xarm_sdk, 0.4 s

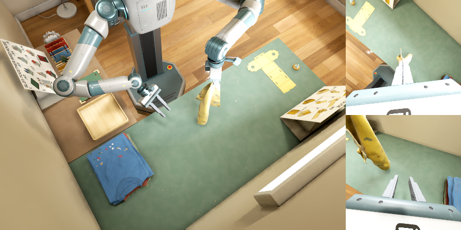R 584 -181 207, 64 35 -68, 42 -90 -6, 38. L 653 62 461, 10 14 -99, 81 -58 0, 2. Base. Camera 1029 -388 1452, -31 18 -94, 48 88 1
right.set_servo_cartesian([583.7, -180.7, 207.1, -174.7, -46.6, 21.1])
right.set_gripper_position(255)
left.set_servo_cartesian([653.5, 61.8, 460.9, 179.9, -9.8, 54.3])
left.set_gripper_position(11)
base.move(0.0, 0.0, 0.0)

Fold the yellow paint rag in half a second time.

right.set_servo_cartesian([568.1, -139.7, 202.3, -175.0, -57.5, 34.4])
left.set_servo_cartesian([653.5, 61.7, 460.9, 179.9, -9.9, 54.3])
left.set_gripper_position(0)
base.move(-0.2, 0.0, 0.0)
